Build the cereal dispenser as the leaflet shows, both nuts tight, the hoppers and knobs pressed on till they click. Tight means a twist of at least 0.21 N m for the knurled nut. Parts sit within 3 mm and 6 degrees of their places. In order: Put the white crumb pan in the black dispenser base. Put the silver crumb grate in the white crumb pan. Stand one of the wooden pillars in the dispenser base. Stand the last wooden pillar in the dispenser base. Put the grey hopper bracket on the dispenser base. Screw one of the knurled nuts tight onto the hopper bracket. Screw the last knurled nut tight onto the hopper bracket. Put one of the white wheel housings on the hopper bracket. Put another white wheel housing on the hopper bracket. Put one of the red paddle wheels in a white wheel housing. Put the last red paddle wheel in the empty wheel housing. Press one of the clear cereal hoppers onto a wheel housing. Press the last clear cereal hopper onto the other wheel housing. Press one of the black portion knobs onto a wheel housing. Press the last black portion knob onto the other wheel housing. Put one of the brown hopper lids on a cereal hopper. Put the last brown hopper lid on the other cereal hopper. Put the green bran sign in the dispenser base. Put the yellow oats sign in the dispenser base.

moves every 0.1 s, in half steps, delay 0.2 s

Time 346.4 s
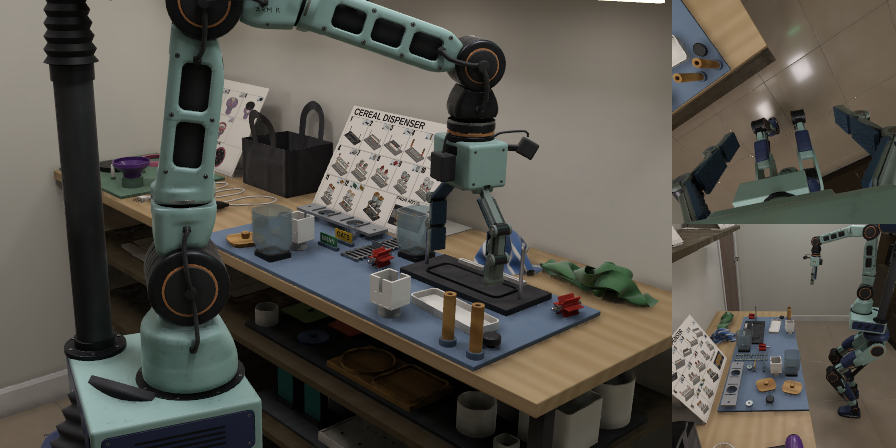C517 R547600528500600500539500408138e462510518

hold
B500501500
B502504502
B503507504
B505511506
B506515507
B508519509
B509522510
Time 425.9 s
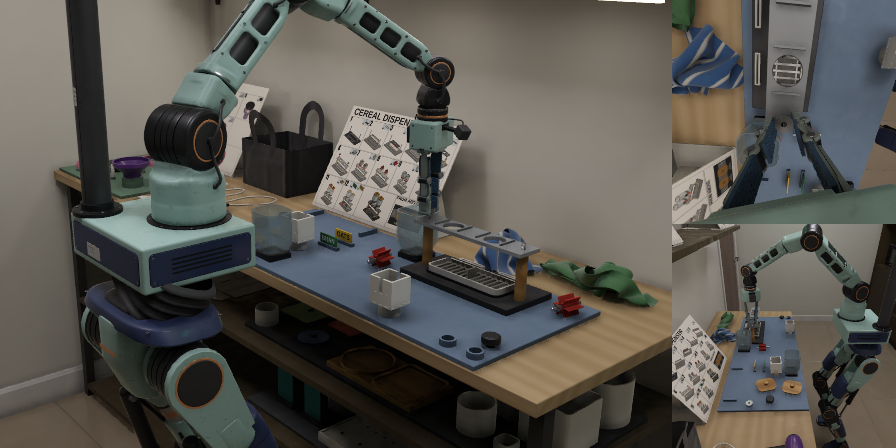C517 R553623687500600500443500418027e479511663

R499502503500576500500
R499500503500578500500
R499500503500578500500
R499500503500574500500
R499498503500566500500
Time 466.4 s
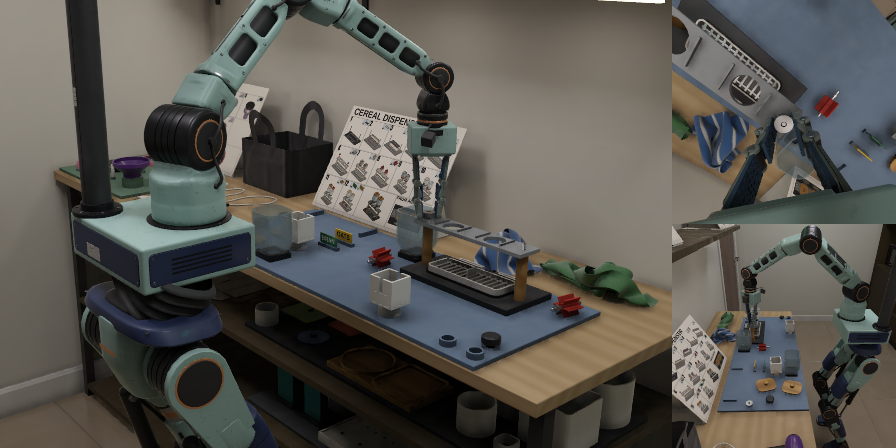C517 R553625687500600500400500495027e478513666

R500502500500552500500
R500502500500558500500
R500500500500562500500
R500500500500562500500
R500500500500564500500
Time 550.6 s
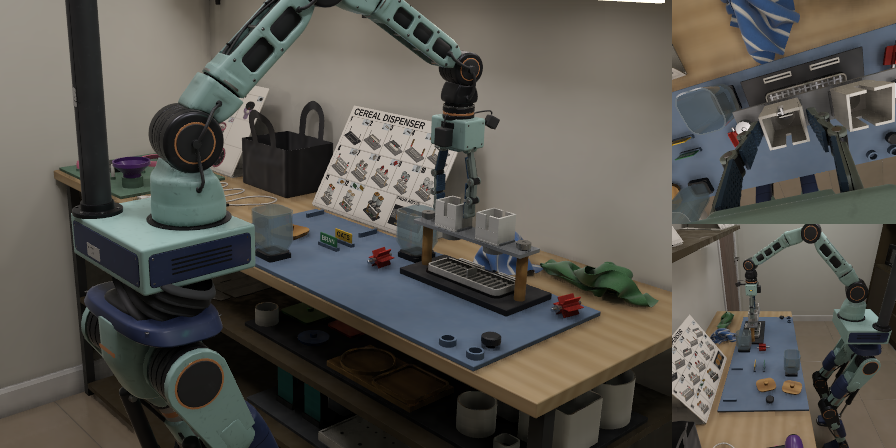C517 R564619673501600500563500422072e494507640

R495434504499504503510
R486452508499514503500
R477476512500526500500
R469496515500532500500
R465504515500536500500
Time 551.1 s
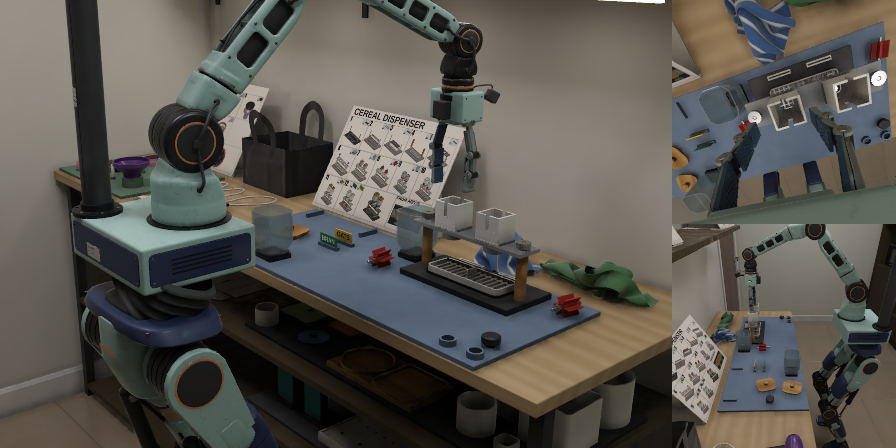C517 R562606674500600500557500418082e489503638

R464508517500536500500
R464506517500536500500
R464506517500536500500
R464506517500538500500
R464506517501536502500
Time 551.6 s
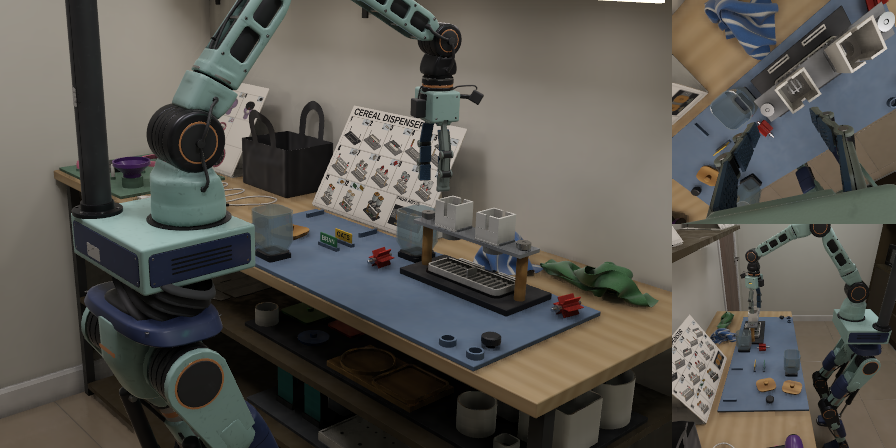C517 R552606678500600500527500404082e482500641

R464506517501536502500
R466506516500536500500
R463506520500536500500
R463506520500538500500
R465506519498538501500
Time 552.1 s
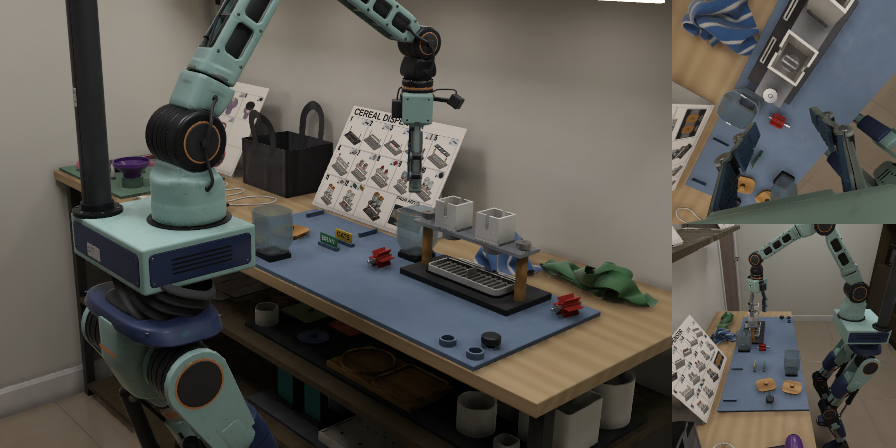C517 R543608683500600500492500400082e476497643

R464506517498536501500
R465510519500536500500
R468518517500536500500
R472528516500536500500
R476544514501536502500
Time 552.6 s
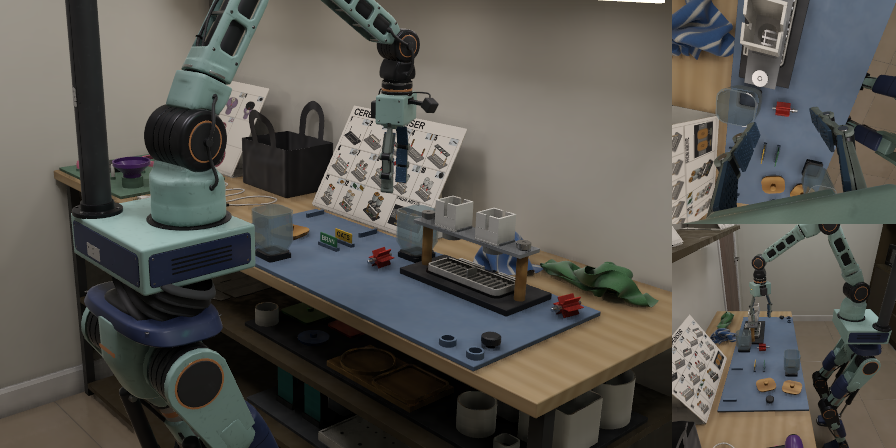C517 R533610688501600500458500409082e470495646

R482556514500536500500
R487560510500532500500
R490556508502524499500
R494556502502514499500
R498554501500506500500e523518514
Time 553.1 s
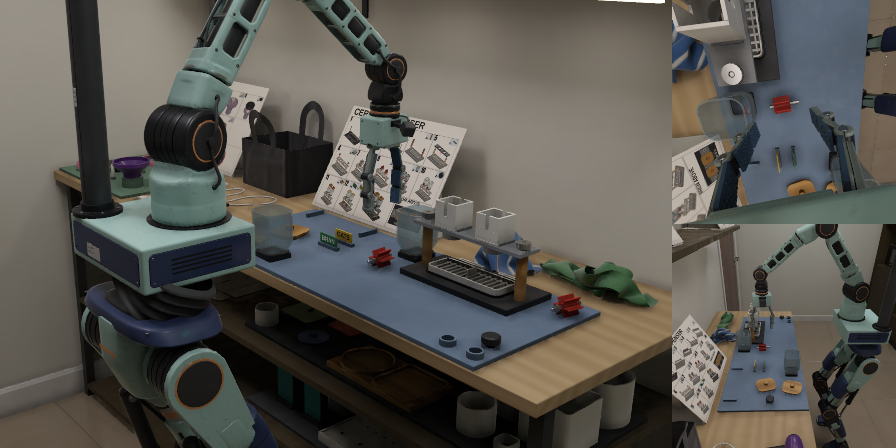C517 R528624691500600499432500427082e470499652

R498554501
R501554502
R501554502
R500556500
R499548498
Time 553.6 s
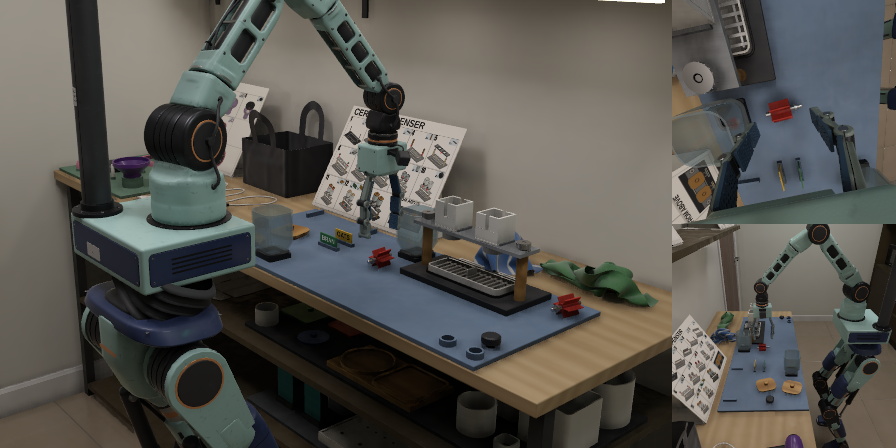C517 R527638692500600499428499430082e476504658

R499536498
R500518500
hold
hold
R500512500
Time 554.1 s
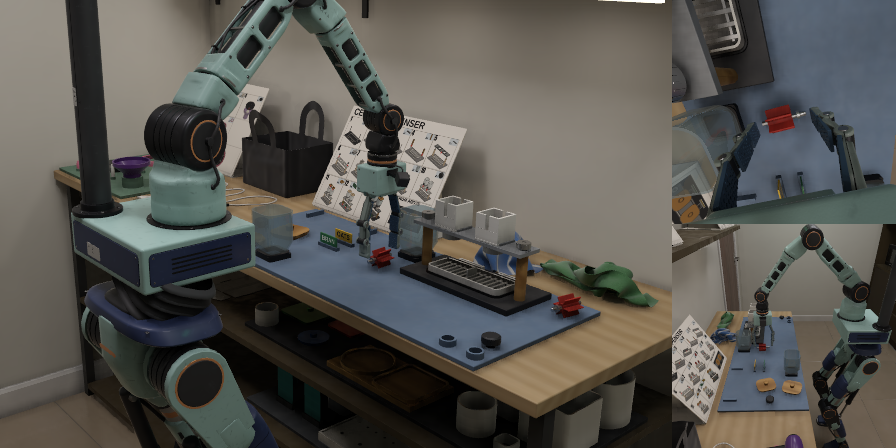C517 R527648691500600500428500430082e480510662

R500524500
R500528500
R500524500
R500514500
hold
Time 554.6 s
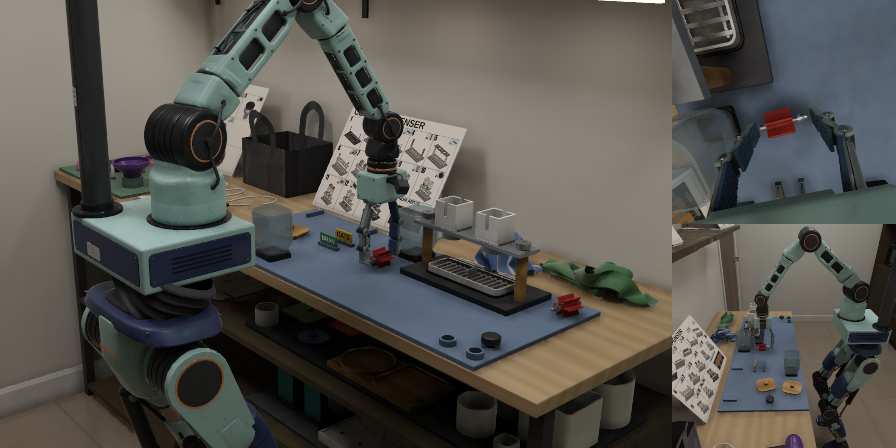C517 R527653691500600500428500430082e482512663

hold
R499500498500500500478
hold
hold
hold
hold
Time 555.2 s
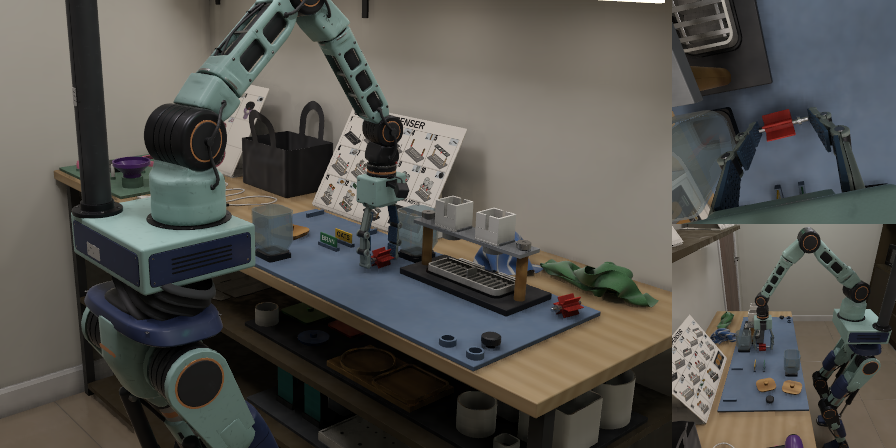C517 R527654691500600500428500430072e483513663

hold
R502484499
R502468499
R497458497500498500500
R496452495500494500500
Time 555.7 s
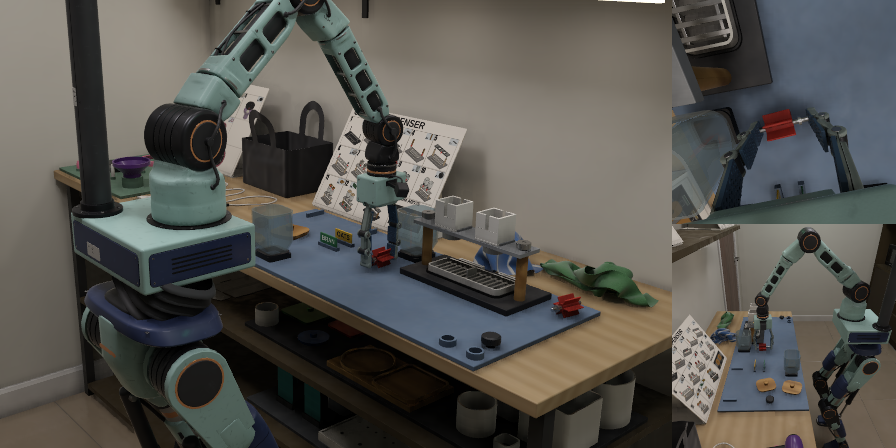C517 R527653691500600500428500430071e482513663

R495438493500486500500
R494424492500476500500
R494414490498470501500
R493416488498468501500
R498432490499466503500
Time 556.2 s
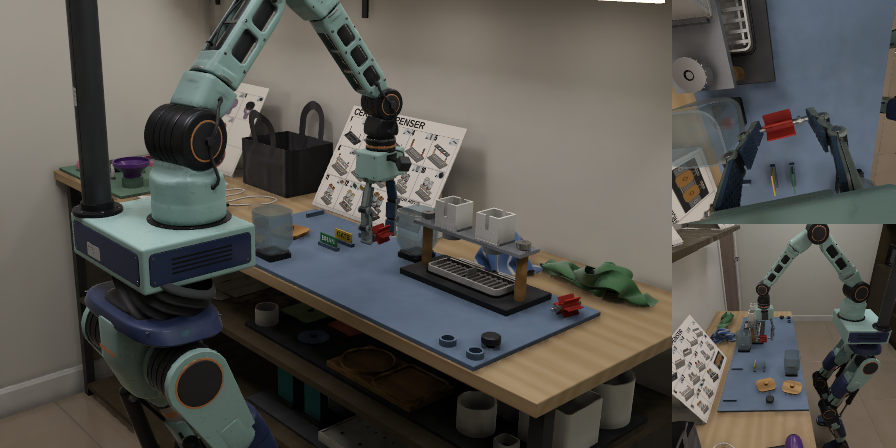C517 R526637690501600500436501423071e476503656

R505450491499466503500
R511466495500464500500
R512476497500464500500
R516480496500464500500
R516482496500464500500
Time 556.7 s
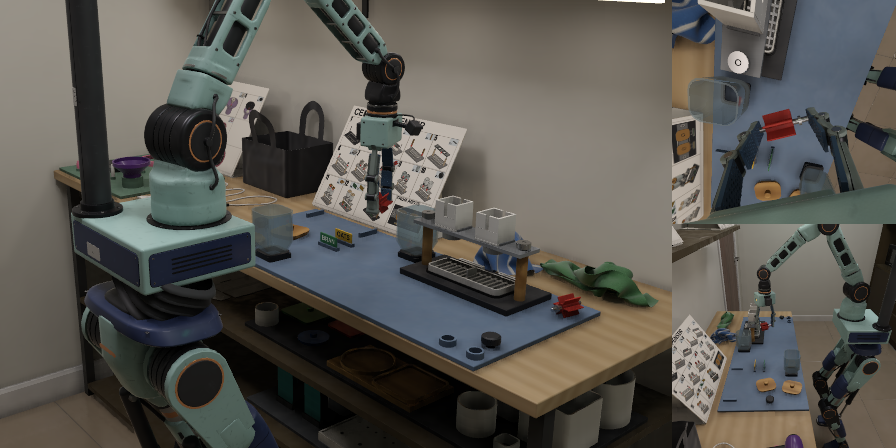C517 R527621687500600500464500407071e471496647

R516482496500464500500
R516480496500464500500
R516480496500464500500
R514480496500464500500
R513480495500464500500
